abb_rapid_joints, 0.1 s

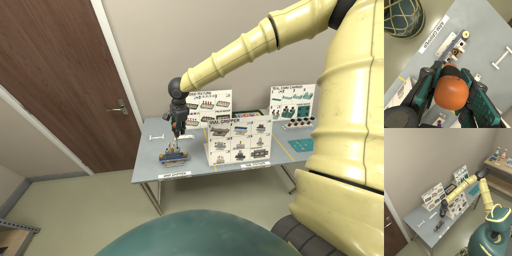R joints 137 29 43 122 -61 -51 -40, 612 -69 292, 5 8 -100, 96 28 7, 30. Torso joints 778. Camera 130 -21 752, 71 -18 -68, -24 -97 0
MoveAbsJ [137.5,28.6,43.1,121.5,-60.7,-51.1,-39.6], vmax, fine, tool0;
g_MoveTo 30.0;
Set_torso [777.7];

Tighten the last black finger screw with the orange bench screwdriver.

MoveAbsJ [137.2,28.4,42.8,121.7,-61.1,-50.5,-39.3], vmax, fine, tool0;
g_MoveTo 21.2;
